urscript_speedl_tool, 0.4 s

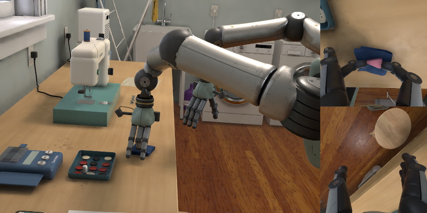R 193 482 1387, 0 100 0, -72 0 -69, 126, tips 0 -75 145, 23 74 147, 0 74 147, -23 74 147. L -27 544 1225, -1 100 -7, 18 7 98, 30, tips 0 26 129, 23 -93 137, 0 -22 131, -23 -89 139. Camera 556, 2 30 95, 100 -7 0

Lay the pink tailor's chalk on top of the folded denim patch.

speedl(in_tool([0.000, 0.000, 0.000, 0.00, 0.00, 0.00]), a=5) # right
rq_move(0) # right
set_thumb([0.000, 0.000, 0.000]) # right
set_index([0.000, 0.000, 0.000]) # right
set_middle([0.000, 0.000, 0.000]) # right
set_ring([0.000, 0.000, 0.000]) # right
speedl(in_tool([0.000, 0.001, 0.002, 0.00, 0.00, 0.00]), a=5) # left
rq_move(180) # left
set_thumb([0.000, 0.016, 0.005]) # left
set_index([0.000, -0.013, -0.013]) # left
set_middle([0.000, -0.022, 0.004]) # left
set_ring([0.000, -0.027, -0.020]) # left
